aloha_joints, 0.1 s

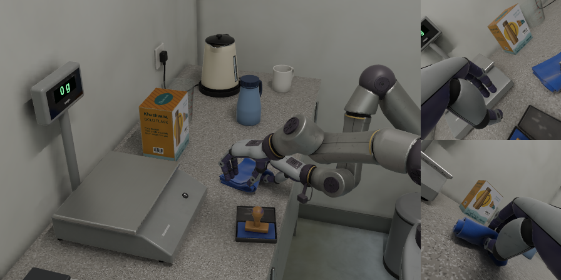R joints -13 38 140 -141 89 161, 567 -176 32, 64 -29 -71, 65 -30 70, 3, tips 19 48 133, 24 68 139, 5 67 138, -13 60 134. L joints -30 26 103 -68 23 61, 589 12 154, 20 -7 -98, -92 32 -21, 34, tips 16 -26 137, 25 -76 138, 5 -76 138, -14 -77 134. Camera 384 1088 927, 22 -83 -52, -97 -26 -1
[-0.527, 0.461, 1.801, -1.184, 0.393, 1.062, 0.32, 0.016, -0.026, 0.137, 0.025, -0.076, 0.138, 0.005, -0.076, 0.138, -0.014, -0.077, 0.134, -0.224, 0.672, 2.441, -2.465, 1.554, 2.807, 0.03, 0.019, 0.048, 0.133, 0.024, 0.068, 0.139, 0.005, 0.067, 0.138, -0.013, 0.060, 0.134]

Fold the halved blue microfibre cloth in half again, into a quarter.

[-0.527, 0.462, 1.801, -1.183, 0.393, 1.062, 0.32, 0.016, -0.026, 0.137, 0.025, -0.076, 0.138, 0.005, -0.077, 0.138, -0.014, -0.077, 0.134, -0.204, 0.587, 2.448, -2.489, 1.376, 2.744, 0.00, 0.021, 0.071, 0.122, 0.022, 0.046, 0.130, 0.005, 0.055, 0.133, -0.013, 0.060, 0.134]
